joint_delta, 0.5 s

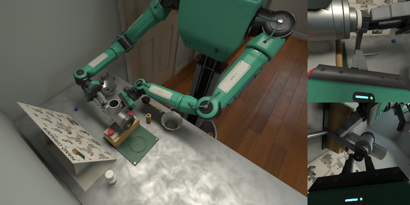R joints 22 38 -20 76 118 -76 148, 610 -260 161, 13 97 -23, -54 26 80, 28. L joints 50 -6 -97 76 -13 -68 -90, 578 -231 86, 84 -27 -47, -31 -95 0, 0. Torso joints 821. Base. Camera 889 285 864, -50 -39 -77, -63 77 2

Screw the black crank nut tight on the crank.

R500499501499503498503510 L501499500496500503500500 B500500500
